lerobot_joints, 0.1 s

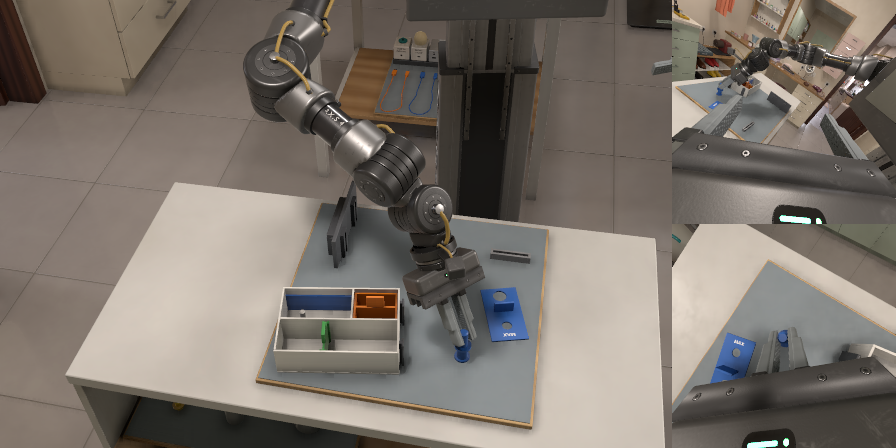R joints 73 22 -91 76 -44 -21 -83, 675 -92 915, 45 31 -84, 58 -81 1, 13. L joints -1 56 6 127 -48 33 -106, 391 235 1145, 19 -98 -7, -94 -20 27, 110. Torso joints 830. Camera 1471 -172 1918, -72 -9 -69, -6 100 -6
{"right_j1.pos": 72.6, "right_j2.pos": 21.6, "right_j3.pos": -91.5, "right_j4.pos": 75.9, "right_j5.pos": -44.3, "right_j6.pos": -21.3, "right_j7.pos": -83.0, "right_grip.pos": 11, "left_j1.pos": -0.5, "left_j2.pos": 56.0, "left_j3.pos": 6.0, "left_j4.pos": 126.6, "left_j5.pos": -47.6, "left_j6.pos": 33.0, "left_j7.pos": -105.8, "left_grip.pos": 100, "t1.pos": 830.4}

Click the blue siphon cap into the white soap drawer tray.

{"right_j1.pos": 74.7, "right_j2.pos": 22.3, "right_j3.pos": -90.4, "right_j4.pos": 78.3, "right_j5.pos": -47.5, "right_j6.pos": -21.4, "right_j7.pos": -80.6, "right_grip.pos": 0, "left_j1.pos": -0.6, "left_j2.pos": 56.0, "left_j3.pos": 6.1, "left_j4.pos": 126.7, "left_j5.pos": -47.6, "left_j6.pos": 33.0, "left_j7.pos": -105.8, "left_grip.pos": 100, "t1.pos": 830.4}
